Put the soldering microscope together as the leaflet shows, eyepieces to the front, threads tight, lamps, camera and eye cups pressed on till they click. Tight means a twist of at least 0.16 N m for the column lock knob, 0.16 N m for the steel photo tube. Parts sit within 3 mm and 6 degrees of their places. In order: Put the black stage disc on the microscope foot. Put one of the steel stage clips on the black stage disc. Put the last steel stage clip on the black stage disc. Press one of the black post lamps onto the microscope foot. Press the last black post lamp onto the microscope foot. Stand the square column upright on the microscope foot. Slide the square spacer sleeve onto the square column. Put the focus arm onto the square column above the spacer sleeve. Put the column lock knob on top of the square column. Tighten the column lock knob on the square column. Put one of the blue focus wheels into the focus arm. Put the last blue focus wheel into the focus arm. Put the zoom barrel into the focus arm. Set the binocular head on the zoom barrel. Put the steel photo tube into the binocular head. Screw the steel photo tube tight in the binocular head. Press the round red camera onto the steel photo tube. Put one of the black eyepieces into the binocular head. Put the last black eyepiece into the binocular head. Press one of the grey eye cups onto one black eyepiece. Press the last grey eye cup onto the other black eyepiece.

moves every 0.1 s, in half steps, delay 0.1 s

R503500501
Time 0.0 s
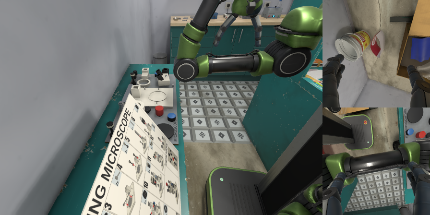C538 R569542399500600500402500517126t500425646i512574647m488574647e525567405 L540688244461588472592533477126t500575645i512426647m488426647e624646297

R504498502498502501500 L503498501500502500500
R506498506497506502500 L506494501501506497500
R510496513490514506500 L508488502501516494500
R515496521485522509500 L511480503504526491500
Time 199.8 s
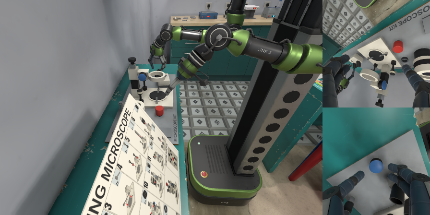C538 R492607495500600500588500452049t500466645i512532647m488532647e593550473 L517581391475583550429519432110t500564645i512437647m488437647e627540351

L568494457478494515500
L556498464483496510500
L541498474488498508500
L527500483
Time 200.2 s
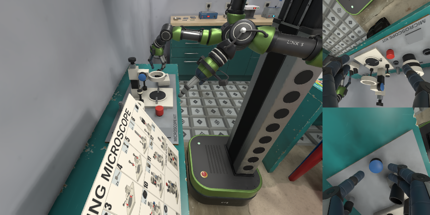C538 R492607495500600500588500452049t500466645i512532647m488532647e593550473 L529580383466586537431504428110t500564645i512437647m488437647e638530337

hold
L509500496498500501500
L504498498
hold
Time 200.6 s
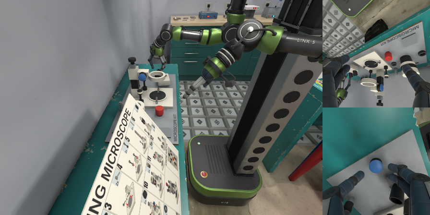C538 R492607495500600500588500452049t500466645i512532647m488532647e593550473 L532580381464586535431501427110t500564645i512437647m488437647e640526333

hold
hold
R502510499
R500520500
R500534500
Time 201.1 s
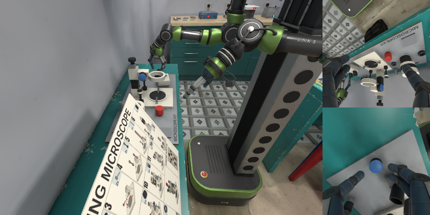C538 R492607495500600500588500452049t500466645i512532647m488532647e593550473 L532580381464587535431500427110t500564645i512437647m488437647e640526333

R500540500
R500542500
R500536500
R500528500
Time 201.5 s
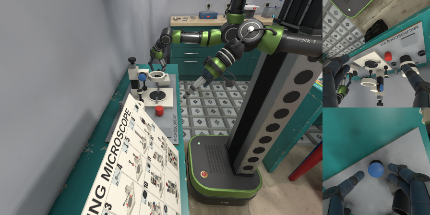C538 R492613495500600500588500452049t500466645i512532647m488532647e592550474 L532580381464587535431500427110t500564645i512437647m488437647e640526333

R500520500
hold
hold
hold
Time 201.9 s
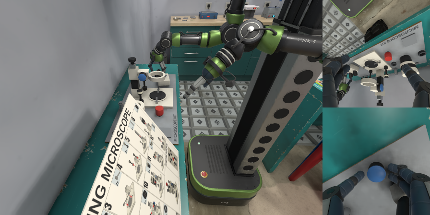C538 R491617495500600500588500452049t500466645i512532647m488532647e592550474 L532580381464587535431500427110t500564645i512437647m488437647e640526333

hold
Rt500504500i500495500m500496500
R503500501t500512500i500487500m500488500
Rt500512500m500488500
Rt500512500i500489500m500488500
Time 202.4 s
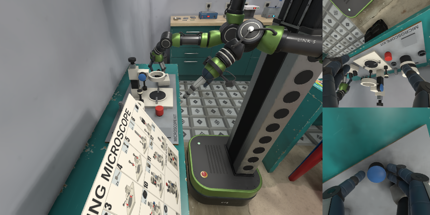C538 R491617495500600500588500452041t500470645i512528647m488529647e592550474 L532580381464587535431500427110t500564645i512437647m488437647e640526333

Rt500503499i500497499m500499499
Rt500509496i500492496m500494497
Rt500516493i500487494m500489495
Rt500518493i500486495m500487496
R500496500t500518493i500484495m500486496
